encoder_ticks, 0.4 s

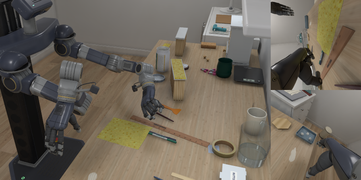R joints 1 79 33 79 -75 -111 29, 475 -471 902, 8 6 -99, -11 -99 -7, 96, tips 15 -12 123, 21 106 124, 4 106 125, -13 107 122, -28 104 102. L joints 3 76 -56 48 82 -50 -92, 701 -95 799, 72 -20 -66, 26 96 -1, 29, tips 16 -16 107, 16 -78 108, 6 -43 75, -10 -40 66, -22 -39 60. Torso joints 332. Camera 919 -1121 1531, -26 83 -50, 95 30 0
2064,2946,2421,2947,1197,788,2376,96,15,-12,123,21,106,124,4,106,125,-13,107,122,-28,104,102,2080,2909,1405,2597,2984,1476,999,29,16,-16,107,16,-78,108,6,-43,75,-10,-40,66,-22,-39,60,332

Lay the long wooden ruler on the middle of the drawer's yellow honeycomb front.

2064,2946,2421,2947,1197,788,2375,96,15,-12,123,21,106,124,4,106,125,-13,107,122,-28,104,102,1993,2927,1458,2397,3039,1493,842,29,16,-16,107,16,-78,108,6,-43,75,-10,-40,67,-21,-39,60,332
